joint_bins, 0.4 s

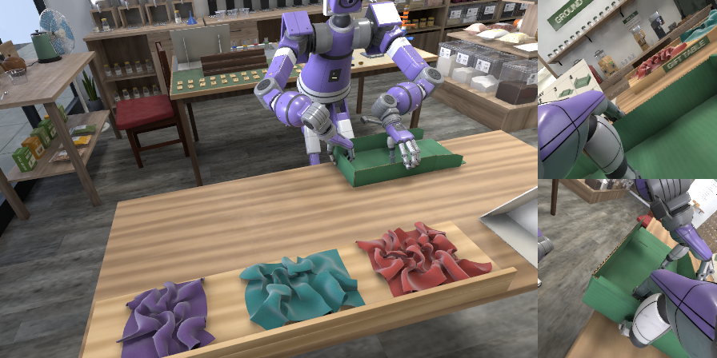R joints 89 35 -56 70 92 -81 -69, 562 -158 21, 0 -7 -100, -6 100 -7, 4, tips 17 42 121, 21 60 123, 4 61 123, -12 62 120. L joints 87 23 -75 92 1 -72 78, 647 33 38, 40 2 -92, -92 -6 -40, 89, tips 12 5 124, 20 -100 126, 4 -98 125, -13 -95 122. Torso joints 380. Base. Camera 1518 -515 658, -82 9 -57, 16 98 -7

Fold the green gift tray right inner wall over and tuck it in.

114 132 150 111 160 128 95 0 128 129 128 128 125 127 129 126 127 128 126 128 128 128 128 128 128 128 128 232 128 128 128 128 128 128 128 128 128 128 128 128 128 128 128 128
